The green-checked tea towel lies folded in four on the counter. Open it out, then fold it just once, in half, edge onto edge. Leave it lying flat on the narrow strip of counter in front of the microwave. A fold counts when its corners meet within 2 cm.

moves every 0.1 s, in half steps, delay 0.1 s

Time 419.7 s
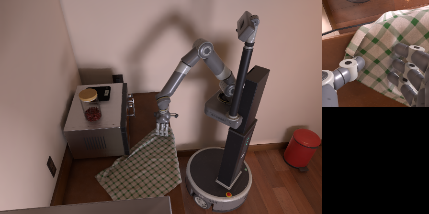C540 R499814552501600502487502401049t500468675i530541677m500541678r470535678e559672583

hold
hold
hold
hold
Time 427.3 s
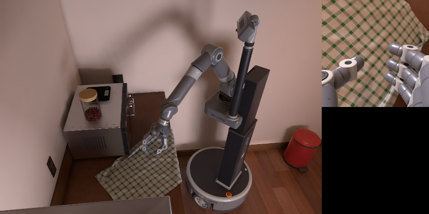C540 R478783478461581457408465516040t500468676i530531678m500531678r470530678e569672562

R457512435471522508500t500505500i500495500m500495500r500495500
R454512436471520508500t500501500i500499500m500499500r500499500
R453512438471518508500t500504499i500498500m500498500r500497500
R457514440471516508500t500504500i500496500m500496500r500496500
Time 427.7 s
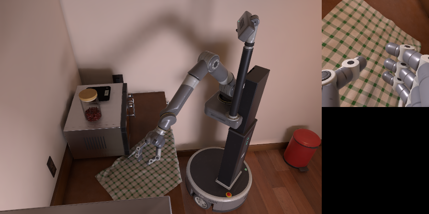C540 R468785464450570449414466538030t500472676i530526678m500526678r470525678e563680554

R459514445472514506500t500503499i500499500m500499500r500498499
R461514449472514506500t500501500i500499500m500499500r500498500
R463514454472512506500t500504500i500495500m500495500r500495500
R470516462474510507500i500495500m500495500r500496500
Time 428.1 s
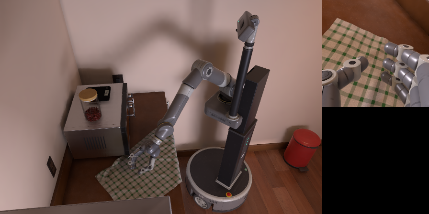C540 R458788451441556442421473554025t500475675i530524678m500524678r470522678e554690549

R474516473477508506500i500495500r500495500
R481518481479506505500t500504500i500495500m500495500r500496500
R483522485479506505500t500501500i500499500m500499500r500499500
R488528489481504506500t500504499i500498499m500498499r500498499
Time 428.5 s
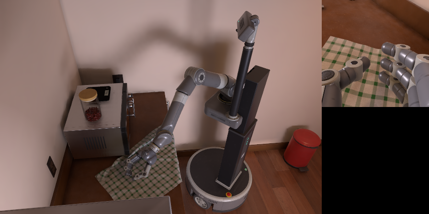C540 R452791444435544438425480564016t500479676i530518678m500519678r470517678e545701550

R490534493482504504500t500500501i500499500m500500501r500499500
R491540495484502505500t500504499i500498500m500498500r500498500
R493542496487502504500t500507498i500496499m500496499r500496499
R495534497489502503500t500501500i500500501m500499500r500500501
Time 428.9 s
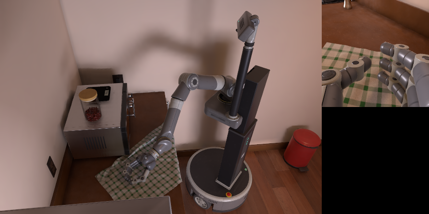C540 R450799443432533435428487568013t500481676i530517678m500517678r470516678e537712553

R496520500492500503500t500504499i500498499m500497499r500498499
Rt500498502i500501501m500501501r500502501
R502502501t500498501r500501500
R503500499500500500500
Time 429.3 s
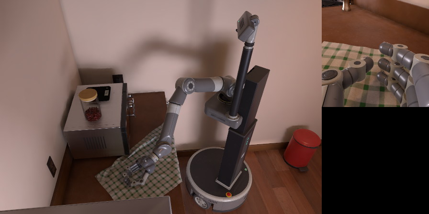C540 R448804442431529434429489570007t500485675i530515678m500515678r470514678e533720554

hold
hold
R499500502
R502504501
R502510501
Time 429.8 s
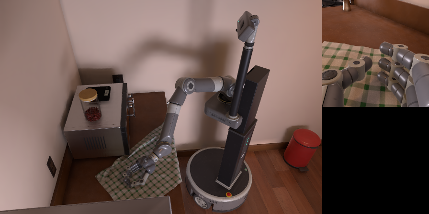C540 R449804442431529434429489570010t500482676i530516678m500516678r470515678e533720554

R502512501
R499512502
R499508502
R500504500
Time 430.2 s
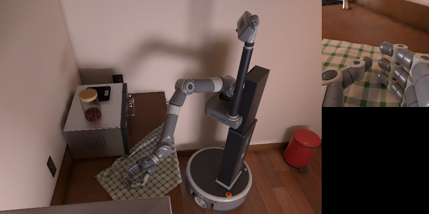C540 R449806442431529434429489569010t500482676i530516678m500516678r470515678e532721553

R500502500
R502502501
R500502500
R500504500
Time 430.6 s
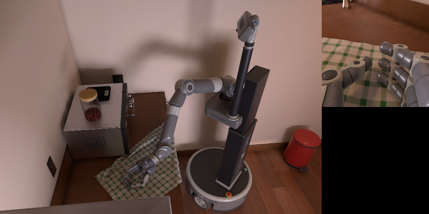C540 R449807442431529434429489569010t500482676i530516678m500516678r470515678e532722553

R500506500
hold
R500500500
hold
hold
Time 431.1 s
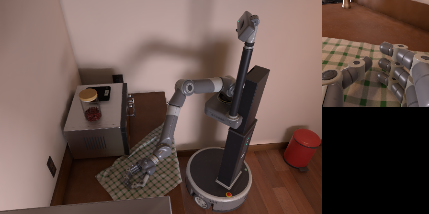C540 R449808442431529434429489570010t500482676i530516678m500516678r470515678e532723553

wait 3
Rr500501501
hold
R499502497
R494502495
R491504491
R491504486
R490504484
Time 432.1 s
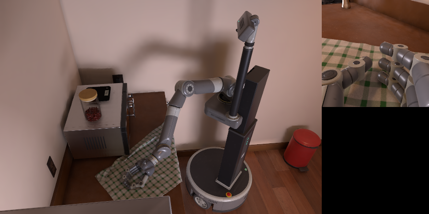C540 R447808441431529434429489570010t500482676i530516678m500516678r470516678e532724552

R487504482
R483504480
R481504476
R482504475
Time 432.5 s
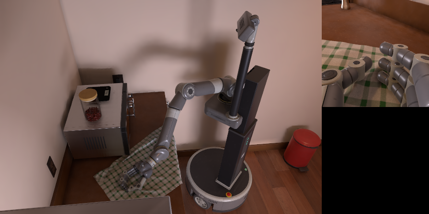C540 R444808437431529434429489570010t500482676i530516678m500516678r470516678e533727550

R482504475
R480504474r500500499
R480506474
R480506474
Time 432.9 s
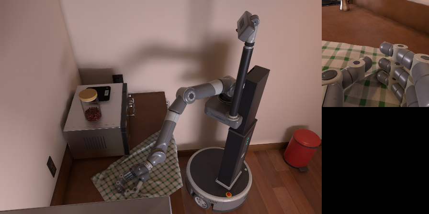C540 R440808431431529434429489569010t500482676i530516678m500516678r470515678e534732545

R480504474r500501501
R480504474
R482504475
R483506476
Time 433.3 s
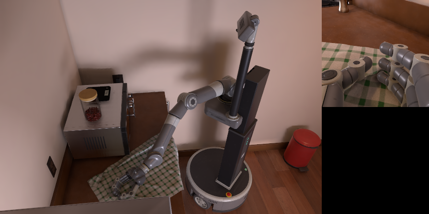C540 R435808426431529434429489570010t500482676i530516678m500516678r470515678e536739540

R484506478
R485506481
R488506485
R492506485r500501501
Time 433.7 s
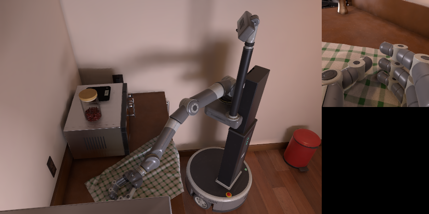C540 R431808421431529434429489570010t500482676i530516678m500516678r470515678e539747536

R492506489
R495506493
R498506495
hold
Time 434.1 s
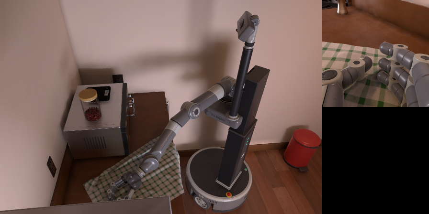C540 R430808419431529434429489570010t500482676i530516678m500516678r470516678e541752533

hold
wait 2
R502494501501500498500
R504484505502502496500
R509468509503502495500
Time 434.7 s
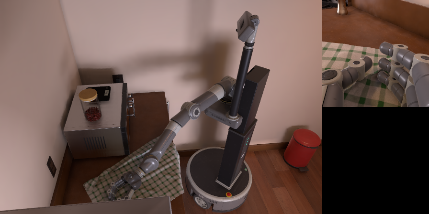C540 R430808419431529434429489570010t500482676i530516678m500516678r470516678e541751533

R511452514505500494500r500499500
R513446518505500494500r500499499
R519450521506500492500t500497500i500503500m500503500r500503499
R521452529509502491500
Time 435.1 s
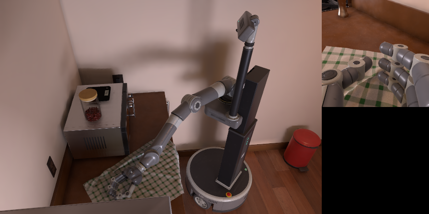C540 R432800421431533435429490570010t500482676i530516678m500516678r470516679e541736534

R524450537512502490500t500496500i500504500m500504500r500504500
R530448547514502489500t500495500i500505500m500505500r500505500
R533446553515504488500r500503500
R535442559516506486500t500494500i500506500m500506500r500506500
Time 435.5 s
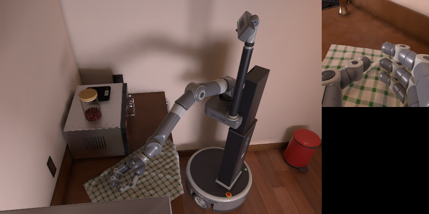C540 R437790428433541438429490569016t500479676i530519678m500519678r470519678e547716535

R539440560518506487500t500496500i500503500m500503500r500503500
R540442561518508487500t500493500i500506500m500506500r500507500
R539446559518508487500t500496500i500503500m500503500r500503500
R536452552515506488500t500493500i500507500m500507500r500507500
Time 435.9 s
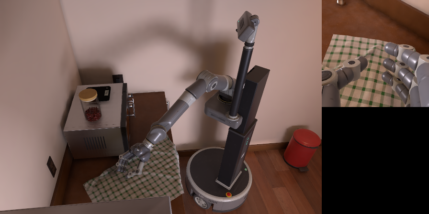C540 R446777443436556447431488571028t500473676i530525678m500525678r470525678e563697533

R530462547514506489500t500497500i500503500m500503500r500503500
R523474534511506492500t500492500i500508500m500508500r500508500
R517484520507504495500
R507494508
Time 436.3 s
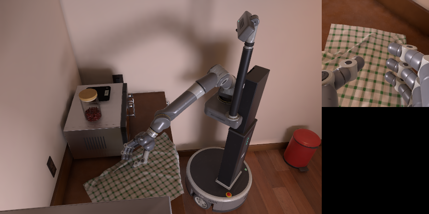C540 R453768453439565455433487573040t500467676i530531678m500531678r470531678e575688532

R501498503503500499500
hold
hold
hold
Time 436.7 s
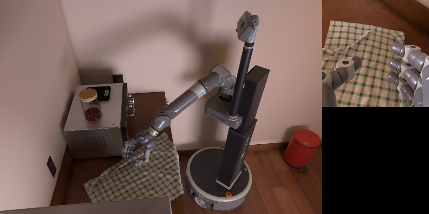C540 R454768454439566457433486573050t500462676i530535679m500535678r470536678e577688532

hold
R506498501499498502500t500499500i500501500m500501500r500501500
R515496501499494506500t500497500i500503500m500503500r500503500
R528494503498490508500
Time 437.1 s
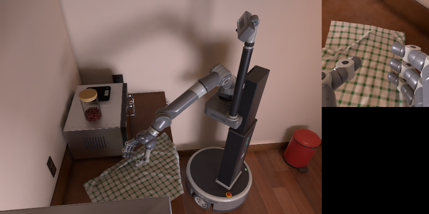C540 R455767454439566456432485572051t500462676i530536679m500536678r470536678e577687532

R539492502495486509500t500496500i500503500m500503500r500503500
R546492502494484512500r500502500
R549492501495484513500t500499500i500501500m500501500r500501500
R551494502494484515500t500498500i500503500m500503500r500502500
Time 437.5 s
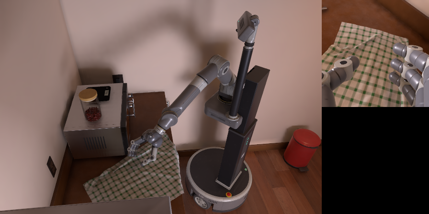C540 R464766454438559447426481565057t500459676i530539679m500539678r470539678e576679543

R553494502494484517500r500502500e469474574
R556492504494482520500t500497500i500503500m500504500r500503500
R565492500494480524500t500497500r500503500
R570492500493480526500t500496500i500503500m500503500r500504500
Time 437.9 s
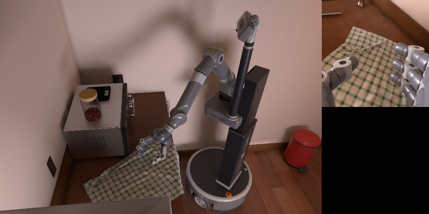C540 R476763454438548438422472556061t500457676i530541678m500542678r470541678e571673557

R571494503494480529500
R567496505494482529500t500497500i500504500m500503500r500503500
R563498505497486528500
R555500506499488529500t500497500i500503500m500503500r500503500
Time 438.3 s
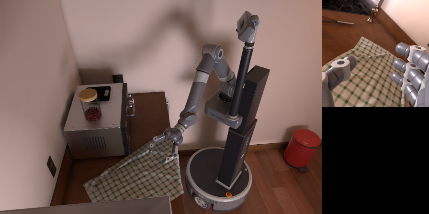C540 R492761454438531428423456547067t500454676i530544678m500544678r470544678e570670564

R551504506501490530500t500497500
R548508507501494530500t500496500i500503500m500503500r500504500
R548512507501496532500m500503500e502512470
R548514507502496535500t500496500i500504500m500504500r500504500
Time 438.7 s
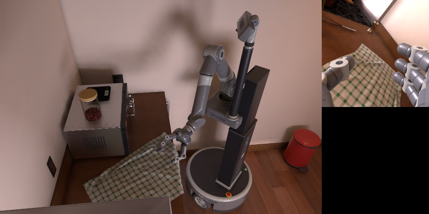C540 R504761455438518424432439542073t500451676i530547678m500547678r470548678e572670562

R549512505501498537500
R546512506501500537500t500496500i500504500m500504500r500503500
R547514509503502538500
R546514510503504538500t500496500i500504500m500503500r500503500
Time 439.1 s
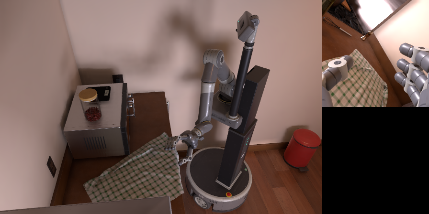C540 R515762456437502423451422539080t500447676i530551678m500551678r470551678e571674555

R541516508504506536500
R532518503506508532500m500502500
R517512502503506520500e475532478
R504506502e462522508
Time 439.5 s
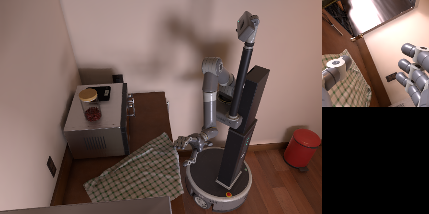C540 R525765458435489425473411537085t500445676i530554678m500553678r470553678e568682545

Re455518522
Re455518526
Re454520528
Re456522529
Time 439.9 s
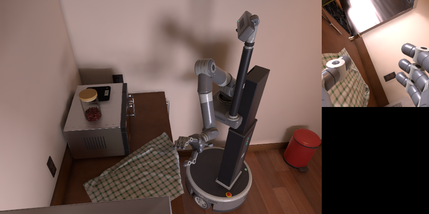C540 R524765458434488426474411537086t500444676i530554678m500554678r470553678e559686549

Re456524529
Re455526531
R500500500e455528531
Re457530532
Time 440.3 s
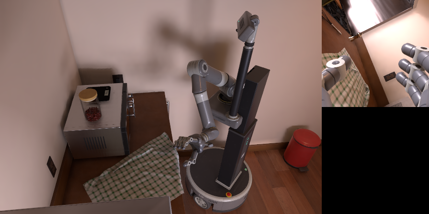C540 R524765458434488426474411537086t500444676i530554678m500554678r470553678e549691555

Re458534533
Re458536533
Re458538533
Re460542533
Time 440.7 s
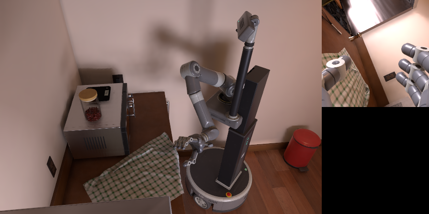C540 R524765458434488426474411537086t500444676i530554678m500554678r470553678e540698562

Re461544532
Re463546533
Re466548532
Re467552533
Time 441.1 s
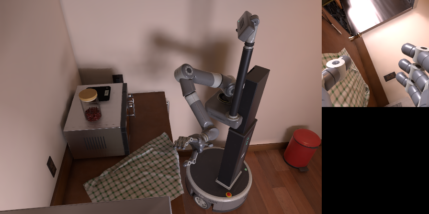C540 R524765458434488426474411537086t500444676i530554678m500554678r470553678e532708570

Re470554532
Re473554531
Re475556530
Re475558530
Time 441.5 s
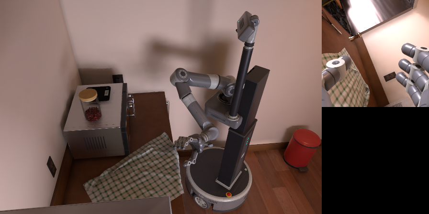C540 R524765458434488426474411537086t500444676i530554678m500554678r470553678e525719576

Re478558529
Re484560528
Re485562528
Re486562527
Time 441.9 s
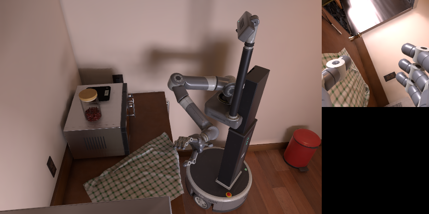C540 R524766458434488426474411537086t500444676i530554678m500554678r470553678e521732583

Re490562524
R506504501500500504500t500498500i500502500m500502500r500502500e494560515
R517508502502504517500
R525514504507508526500
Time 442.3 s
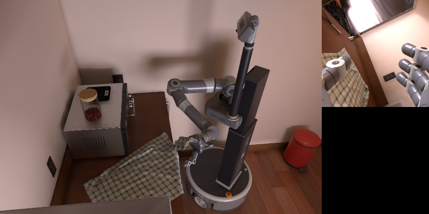C540 R525766458434487426477410537087t500444676i530555678m500554678r470554678e518746587

R528518503508510529500
R525524504508512529500
R522528505508514529500
R522530505508514529500
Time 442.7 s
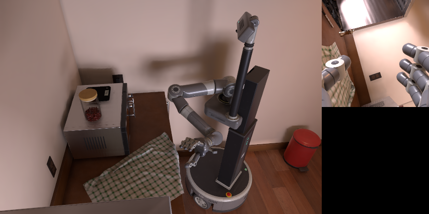C540 R531770459433478429497405532089t500443676i530556678m500555678r470555678e519753580

R525536504508514529500
R522538505507516526500
R519538503507516526500
R516534504506512523500
